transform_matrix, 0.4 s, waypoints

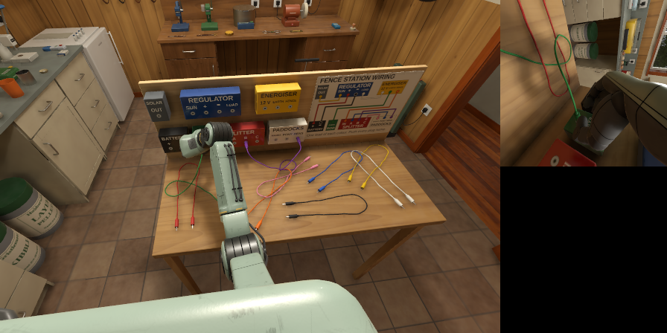R -79 749 126, 14 73 -67, -98 0 -21, 10, tips 23 35 128, 23 77 131, 8 52 89, -13 48 80. Base. Head 83 48. Camera 39 79 742, 8 66 -74, 99 -12 0
matrix: 0.153 -0.978 0.139 -0.079 -0.681 -0.002 0.733 0.749 -0.716 -0.207 -0.666 0.126; gripper: 0.010; thumb: 0.023 0.035 0.128; index: 0.023 0.077 0.131; middle: 0.008 0.052 0.089; ring: -0.013 0.048 0.080
base: 0.000 0.000 0.000
head: 1.452 0.839

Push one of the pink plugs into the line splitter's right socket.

matrix: -0.102 -0.957 0.272 0.035 -0.715 0.260 0.649 0.637 -0.692 -0.128 -0.711 0.144; gripper: 0.011; thumb: 0.023 0.035 0.129; middle: 0.007 0.053 0.089; ring: -0.013 0.048 0.079
